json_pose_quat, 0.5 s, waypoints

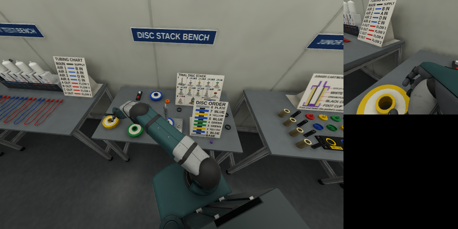R 727 422 80, 10 61 -79, 99 -17 0, 36, tips 15 12 111, 15 82 112, 6 44 74. Base. Camera 11 148 850, 58 -21 -79, -34 -94 0
{"arm": {"position": [0.727, 0.422, 0.080], "rotation": [0.211, -0.722, -0.610, -0.249], "gripper": 0.036, "thumb": [0.015, 0.012, 0.111], "index": [0.015, 0.082, 0.112], "middle": [0.006, 0.044, 0.074]}, "base": [0.000, 0.000, 0.000]}

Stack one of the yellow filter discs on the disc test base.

{"arm": {"position": [0.734, 0.451, 0.042], "rotation": [0.214, -0.714, -0.619, -0.246]}}
